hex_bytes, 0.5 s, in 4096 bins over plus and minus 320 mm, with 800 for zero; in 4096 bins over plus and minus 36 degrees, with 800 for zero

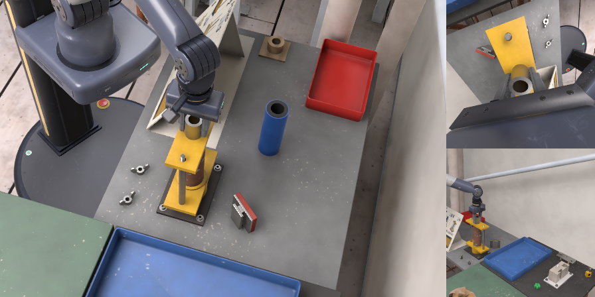R 5 1072 764, 0 100 1, -96 -1 28, 38. Base. Camera 2080, 5 83 55, 100 -6 0

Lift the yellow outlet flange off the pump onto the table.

7BE6E8723800800800BF0800800800
